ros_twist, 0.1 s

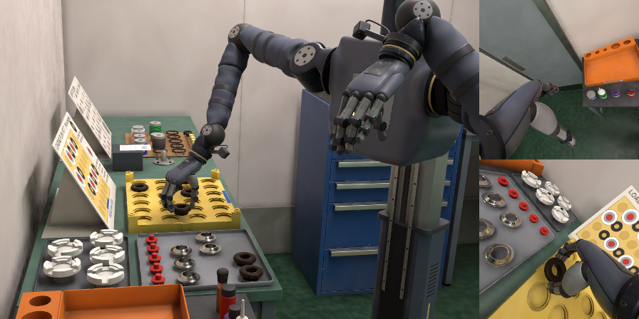R 298 -493 890, 0 1 -100, 99 -17 0, 52, tips 15 13 124, 24 80 125, 6 80 125, -10 43 56, -22 41 51. L 468 249 1272, 0 0 -100, -100 0 0, 96, tips 15 12 123, 21 -106 124, 4 -106 125, -13 -107 122, -28 -104 102. Base. Camera 1276 875 1524, -63 -72 -28, -76 65 3

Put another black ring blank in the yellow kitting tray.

right_twist: {linear: {x: 0.027, y: -0.220, z: 0.004}, angular: {x: 0.00, y: -0.07, z: -0.54}}
right_gripper: {position: 0.037}
right_thumb: {thumb_x: 0.000, thumb_y: 0.000, thumb_z: 0.000}
right_index: {index_x: 0.000, index_y: 0.000, index_z: 0.000}
right_middle: {middle_x: 0.000, middle_y: 0.000, middle_z: 0.000}
right_ring: {ring_x: 0.000, ring_y: 0.000, ring_z: 0.000}
right_little: {little_x: 0.000, little_y: 0.000, little_z: 0.000}
left_twist: {linear: {x: 0.000, y: 0.000, z: 0.000}, angular: {x: 0.00, y: 0.00, z: 0.00}}
left_gripper: {position: 0.096}
left_thumb: {thumb_x: 0.000, thumb_y: 0.000, thumb_z: 0.000}
left_index: {index_x: 0.000, index_y: 0.000, index_z: 0.000}
left_middle: {middle_x: 0.000, middle_y: 0.000, middle_z: 0.000}
left_ring: {ring_x: 0.000, ring_y: 0.000, ring_z: 0.000}
left_little: {little_x: 0.000, little_y: 0.000, little_z: 0.000}
cmd_vel: {linear: {x: 0.000, y: 0.000}, angular: {z: 0.00}}
